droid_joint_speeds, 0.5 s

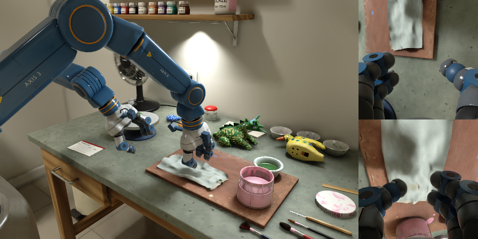R joints -1 43 -25 86 1 36 -17, 575 -327 79, 22 -1 -98, 98 0 22, 26, tips 0 -26 116, 15 24 117, -15 23 117. L joints 11 74 66 105 -107 61 97, 488 -162 126, 41 -39 -82, -91 -8 -42, 55, tips 0 39 116, 15 -38 118, -15 -38 118. Torso joints 133. Camera -23 -741 491, 72 59 -37, 63 -78 -1

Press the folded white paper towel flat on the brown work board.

[0.19, -0.61, 0.17, 0.91, 0.01, -0.83, -0.28, 0.65, 0.000, 0.000, 0.000, 0.000, 0.000, 0.000, 0.000, 0.000, 0.000, 0.00, 0.00, 0.00, 0.00, 0.00, 0.00, 0.00, 0.52, 0.000, 0.000, 0.000, 0.000, 0.000, 0.000, 0.000, 0.000, 0.000, 0.000]
